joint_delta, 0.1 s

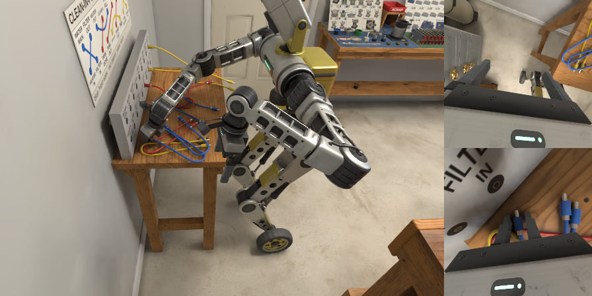R joints 77 -8 -95 46 54 -82 99, 585 3 796, 37 -29 -88, -61 -79 0, 29. L joints 116 91 -93 124 -83 100 -146, 337 380 1011, 20 0 -98, 0 -100 0, 110. Torso joints 355. Base. Camera 442 920 1590, -14 -71 -69, -99 15 4

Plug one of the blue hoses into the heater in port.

R500500500500500500500481
